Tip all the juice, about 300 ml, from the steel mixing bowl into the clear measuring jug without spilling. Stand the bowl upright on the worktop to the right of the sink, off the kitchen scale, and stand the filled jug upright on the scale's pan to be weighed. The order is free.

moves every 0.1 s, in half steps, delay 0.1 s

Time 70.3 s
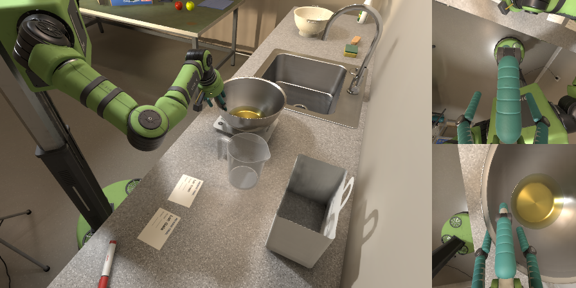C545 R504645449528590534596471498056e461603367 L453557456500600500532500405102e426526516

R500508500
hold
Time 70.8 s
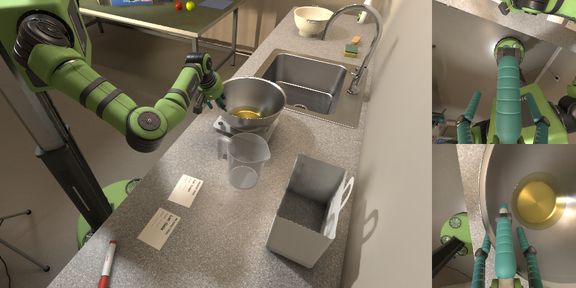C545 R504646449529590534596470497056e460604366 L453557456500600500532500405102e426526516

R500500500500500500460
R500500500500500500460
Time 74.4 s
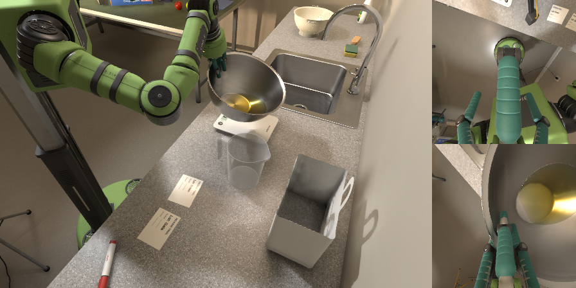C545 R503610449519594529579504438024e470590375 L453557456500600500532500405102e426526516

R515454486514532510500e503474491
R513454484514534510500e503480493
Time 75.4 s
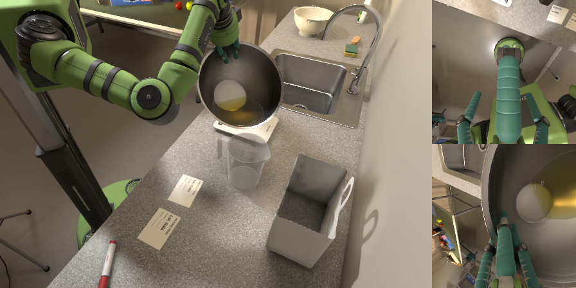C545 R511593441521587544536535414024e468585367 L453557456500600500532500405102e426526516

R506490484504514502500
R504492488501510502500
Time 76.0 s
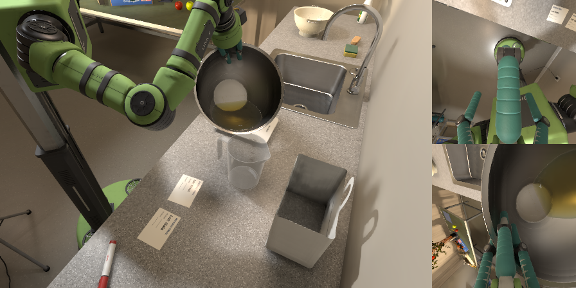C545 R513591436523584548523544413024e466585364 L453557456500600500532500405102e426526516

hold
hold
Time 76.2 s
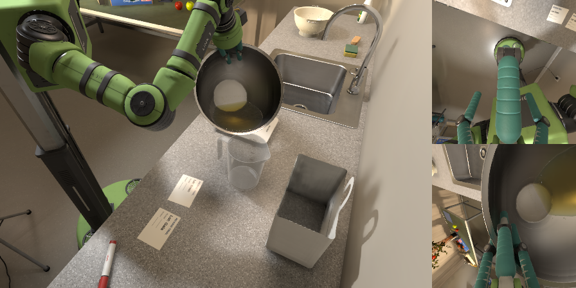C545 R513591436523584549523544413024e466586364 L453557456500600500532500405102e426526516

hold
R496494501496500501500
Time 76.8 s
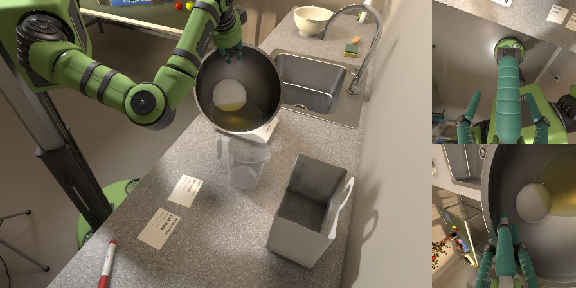C545 R513591436523585548522544413024e466585364 L453557456500600500532500405102e426526516

hold
hold
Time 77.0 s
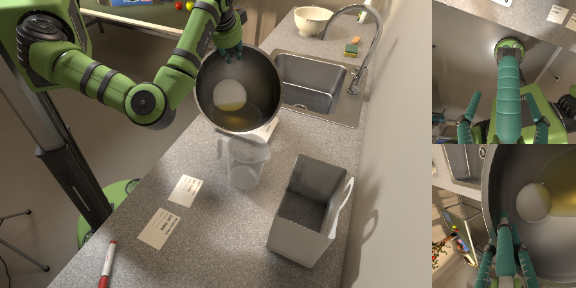C545 R513591436523585548523544413024e466585364 L453557456500600500532500405102e426526516

hold
hold
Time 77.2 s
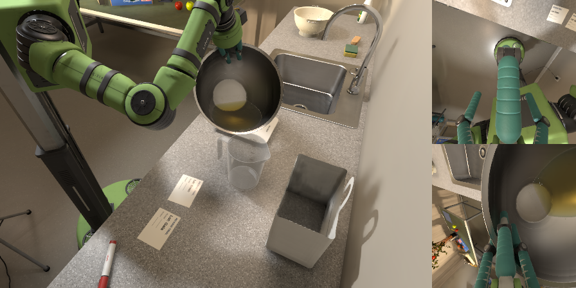C545 R513591436523585548523544413024e466585364 L453557456500600500532500405102e426526516

hold
hold
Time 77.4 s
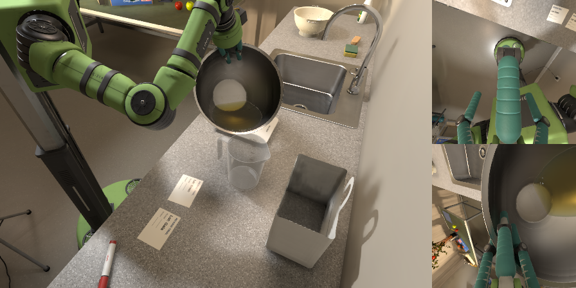C545 R513591436523585548523544413024e466585364 L453557456500600500532500405102e426526516

hold
hold
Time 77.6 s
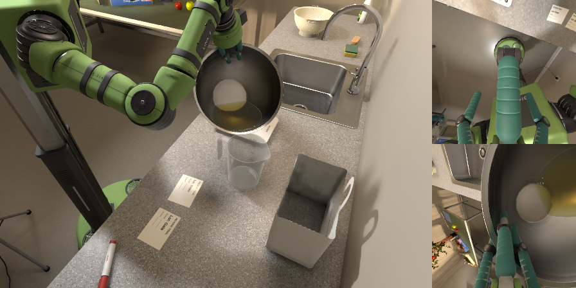C545 R513591436523585548523544413024e466585364 L453557456500600500532500405102e426526516

hold
hold
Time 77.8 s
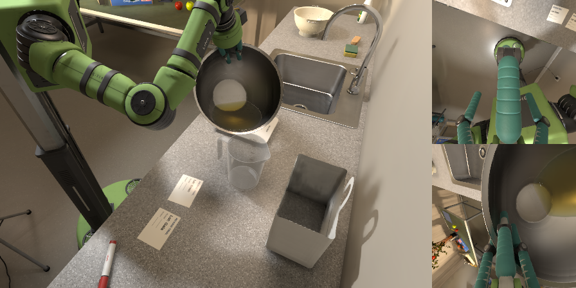C545 R513591436523585548523544413024e466585364 L453557456500600500532500405102e426526516

R497492495500500500500
R499490491503500501500
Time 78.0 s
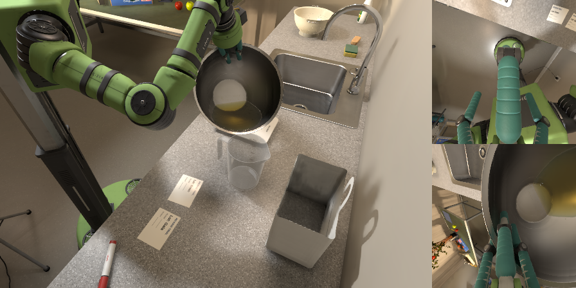C545 R513591436523585548522544413024e466585364 L453557456500600500532500405102e426526516

R501486487506500501500
R502484484506500501500
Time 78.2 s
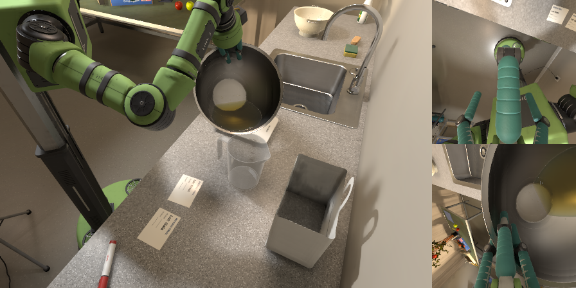C545 R513591436522584550522546414024e466585363 L453557456500600500532500405102e426526516

R502482484508500502500
R502484484508500502500
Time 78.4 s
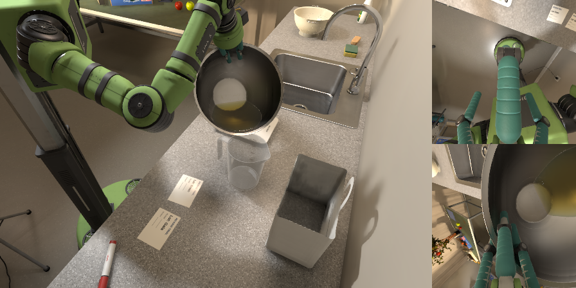C545 R513590434522582552522548415024e465586362 L453557456500600500532500405102e426526516

R502486484508500502500
R501486487506500501500
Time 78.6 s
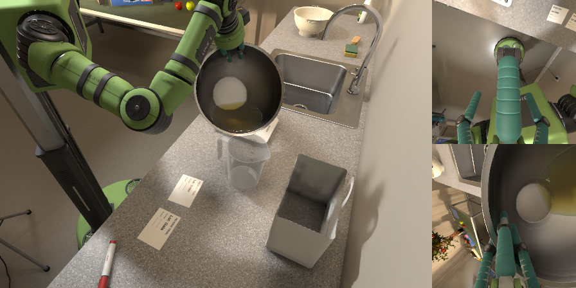C545 R514588433521580556522552417024e464586361 L453557456500600500532500405102e426526516

R500488488504500502500
R501488490504500502500
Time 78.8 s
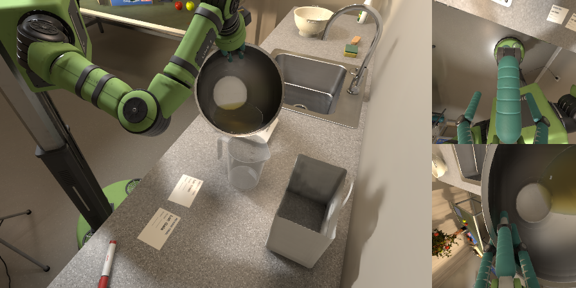C545 R514588432520579558521555419024e464586360 L453557456500600500532500405102e426526516

R501490490503500501500
R500490493503500501500
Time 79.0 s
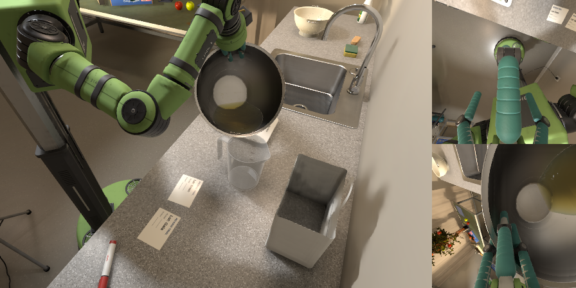C545 R514587431519578560521556420024e463586359 L453557456500600500532500405102e426526516

R499492491503500501500
R499492491
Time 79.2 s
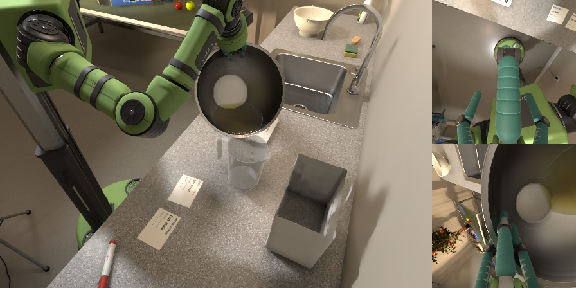C545 R515586430519577561521558421024e463586359 L453557456500600500532500405102e426526516

R500492493502500499500
R498492494501500502500
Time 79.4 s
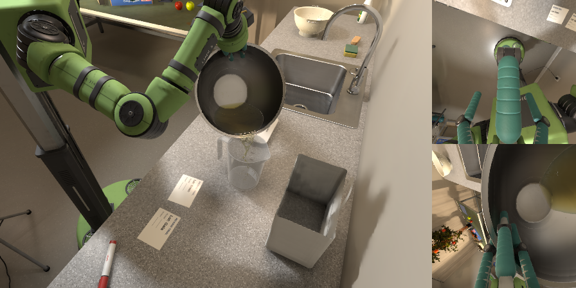C545 R515586429519576563520559422024e463587358 L453557456500600500532500405102e426526516

R498492494501500502500
R498492494501500502500
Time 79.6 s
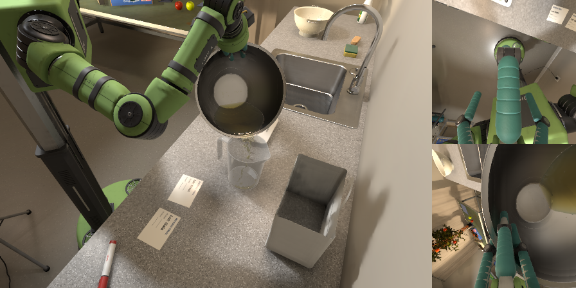C545 R515585429519575564520561423024e462587358 L453557456500600500532500405102e426526516

R499492496502500499500
R499492496502500499500
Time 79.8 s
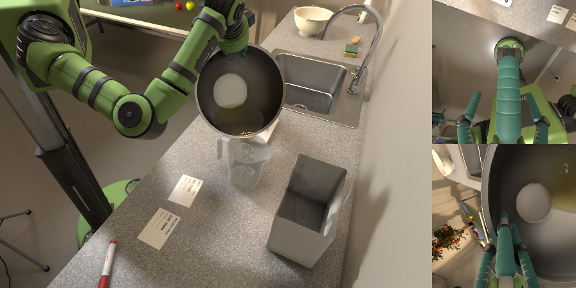C545 R515585428518574565520562424024e462587357 L453557456500600500532500405102e426526516

R498492494502500499500
R498492494501500502500
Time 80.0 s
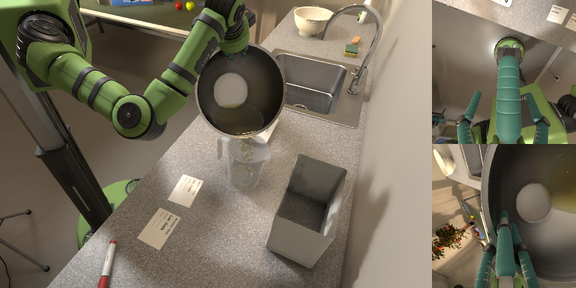C545 R515585428518573566520563425024e462587357 L453557456500600500532500405102e426526516

R500492493501500502500
R500492493501500502500
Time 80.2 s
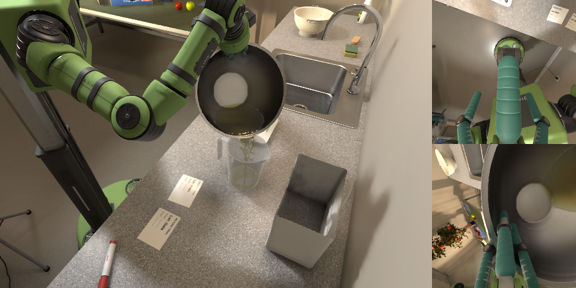C545 R515584427518572567520564425024e462587356 L453557456500600500532500405102e426526516

R500492493502500499500
R500492493503500501500
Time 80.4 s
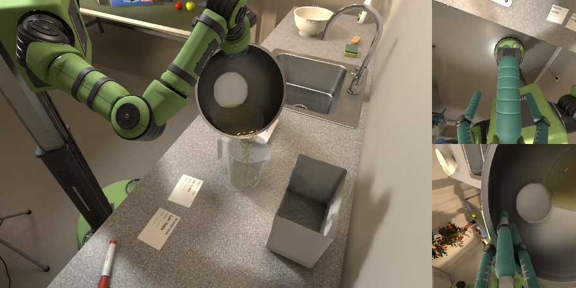C545 R515584427517572567519565426024e461587356 L453557456500600500532500405102e426526516

R500492493
R500492493501500502500
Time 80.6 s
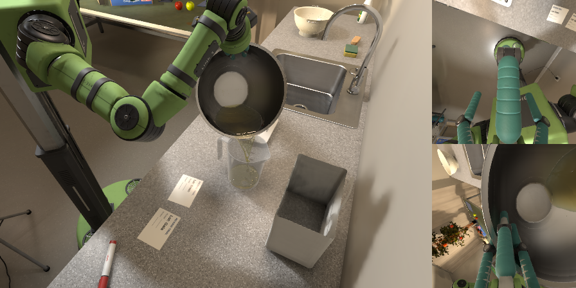C545 R516583426517571568519566427024e461587356 L453557456500600500532500405102e426526516

R498492494502500499500
R498492494503500501500
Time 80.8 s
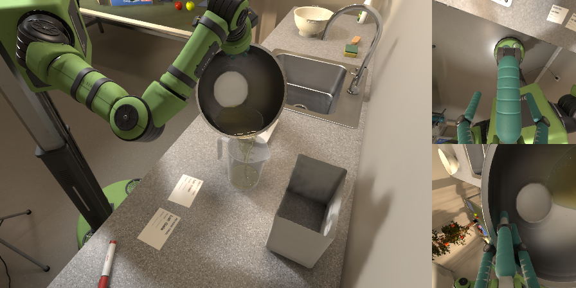C545 R516583426517570569519567428024e461587356 L453557456500600500532500405102e426526516

R497494492503500501500
R499494491
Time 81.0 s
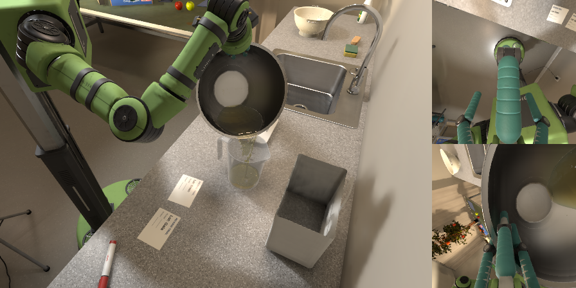C545 R516582425517569570519568429024e461587355 L453557456500600500532500405102e426526516

R500494493503500501500
R501492494
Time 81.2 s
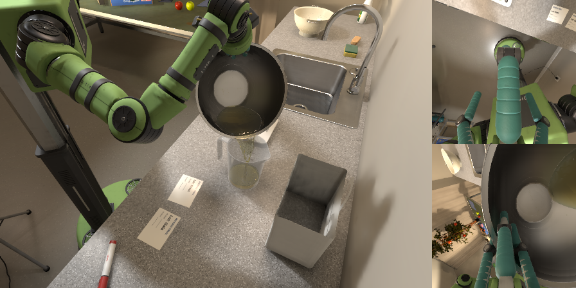C545 R516582424516568571519569430024e460587355 L453557456500600500532500405102e426526516

R501492494503502501500
R500492493503502501500
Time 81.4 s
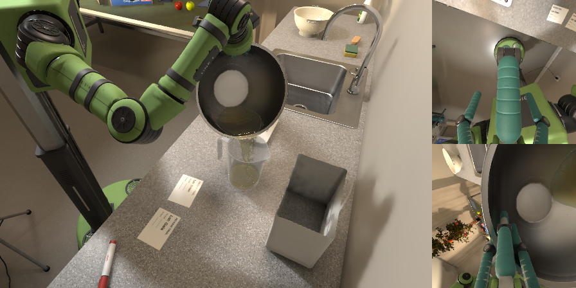C545 R516582424516567572518570431024e460587355 L453557456500600500532500405102e426526516

R499492491503500501500
R499492491503500501500
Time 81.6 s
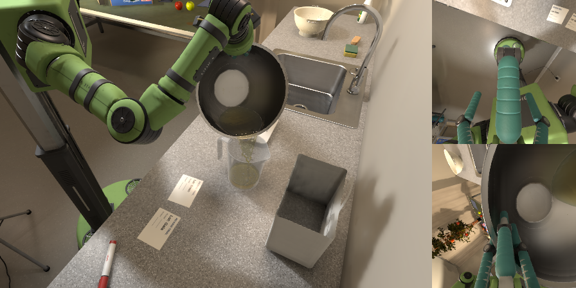C545 R516581423517567573518570431024e460587354 L453557456500600500532500405102e426526516

R500492493503500501500
R501494494503500501500
